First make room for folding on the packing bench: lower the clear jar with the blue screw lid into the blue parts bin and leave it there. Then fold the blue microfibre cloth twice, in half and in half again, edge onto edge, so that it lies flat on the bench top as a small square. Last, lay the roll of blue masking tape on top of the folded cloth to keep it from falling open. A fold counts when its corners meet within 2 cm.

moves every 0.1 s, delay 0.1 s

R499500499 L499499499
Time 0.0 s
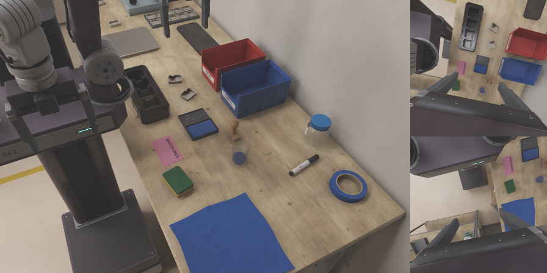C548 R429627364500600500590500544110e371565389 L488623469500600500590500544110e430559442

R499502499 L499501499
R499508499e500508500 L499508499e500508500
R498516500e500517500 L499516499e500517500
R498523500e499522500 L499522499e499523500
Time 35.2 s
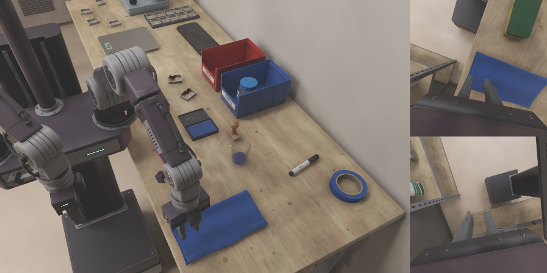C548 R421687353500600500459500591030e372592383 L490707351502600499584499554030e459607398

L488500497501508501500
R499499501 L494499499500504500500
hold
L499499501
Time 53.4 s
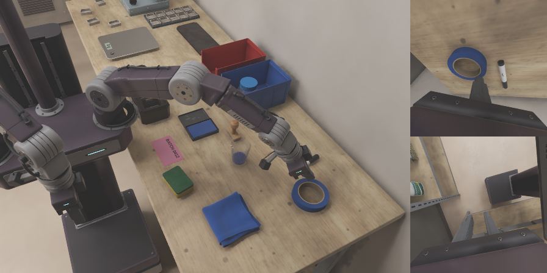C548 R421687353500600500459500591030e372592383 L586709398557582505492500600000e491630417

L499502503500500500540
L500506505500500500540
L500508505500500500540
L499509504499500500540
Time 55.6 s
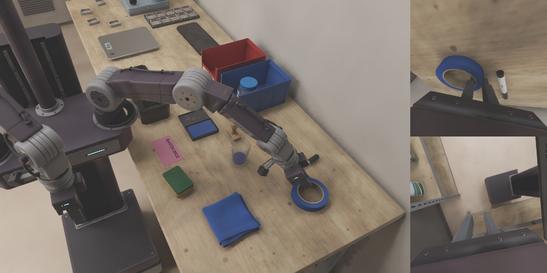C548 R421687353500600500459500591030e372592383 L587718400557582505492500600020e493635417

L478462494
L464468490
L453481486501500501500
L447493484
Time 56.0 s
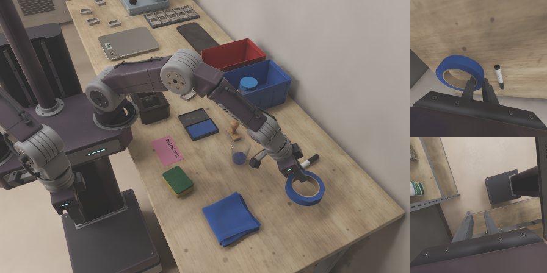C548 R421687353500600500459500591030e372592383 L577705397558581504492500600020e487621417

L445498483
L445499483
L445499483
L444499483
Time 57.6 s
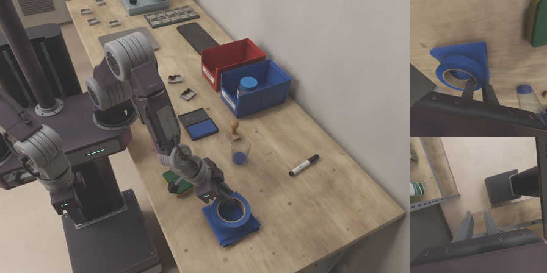C548 R421687353500600500459500591030e372592383 L522710379558582505492500600020e459602404

L499512500
L499508500
L498503500
hold
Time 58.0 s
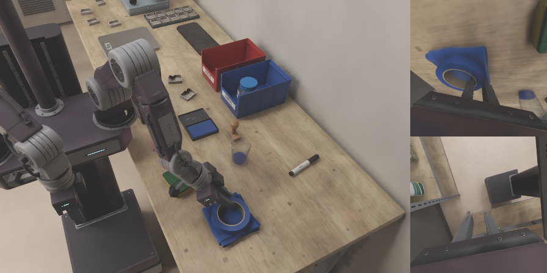C548 R421687353500600500459500591030e372592383 L523715379557582504492500600020e461605402

hold
hold
L499500500500500500520
hold
hold
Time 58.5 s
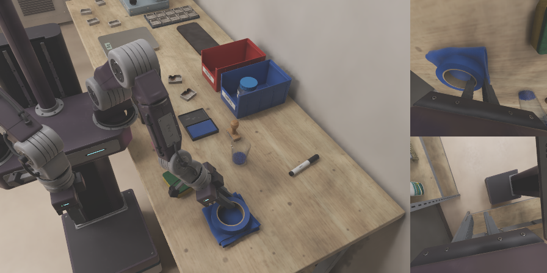C548 R421687353500600500459500591030e372592383 L522715379557582504492500600020e461605402

hold
L499497501
L499486501
L499473501500500501500
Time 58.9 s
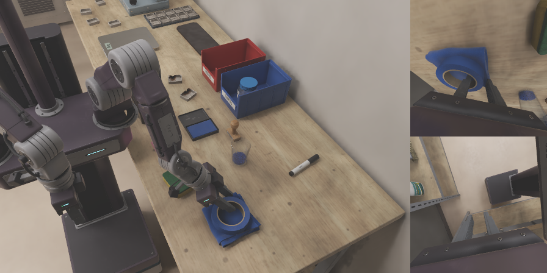C548 R421687353500600500459500591030e372592383 L522715379557582504492500600040e461605402

L499460501500500503500
L499452501500499506500
L498448501500499509500
L496450500499500511500
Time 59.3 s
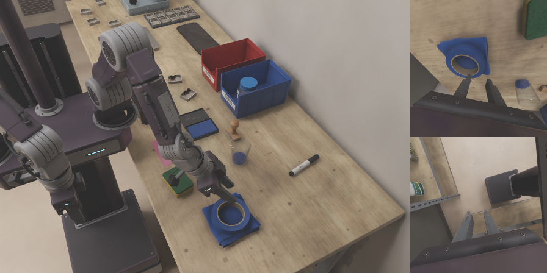C548 R421687353500600500459500591030e372592383 L522700379554584504492500600040e456597410

L496460499499500510500
L497470499500500508500
L498484500
L499494500500500502500
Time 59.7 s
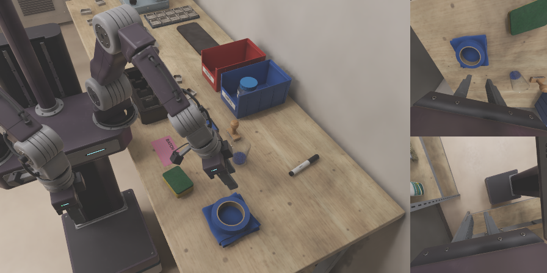C548 R421687353500600500459500591030e372592383 L521683379542591503492500600040e453593417

hold
hold
hold
L498498501
hold
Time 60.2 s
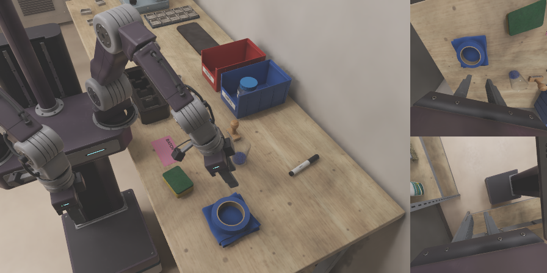C548 R421687353500600500459500591030e372592383 L522682379541591503492500600040e453593417

hold
hold
hold
hold
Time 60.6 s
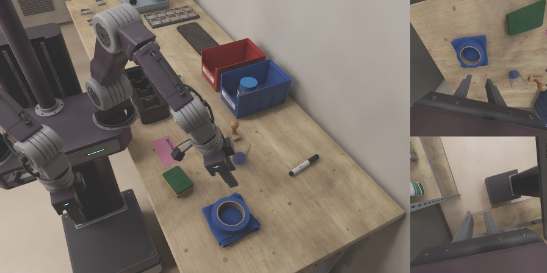C548 R421687353500600500459500591030e372592383 L521682379541591504492500600040e453593417

hold
hold
hold
hold
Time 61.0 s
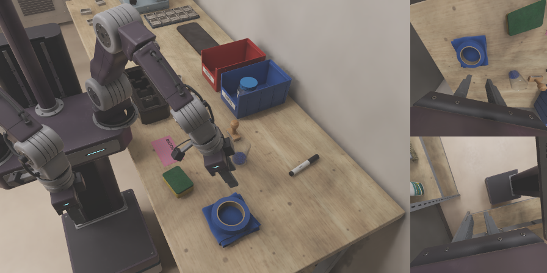C548 R421687353500600500459500591030e372592383 L521682379541591504492500600040e453593417

done
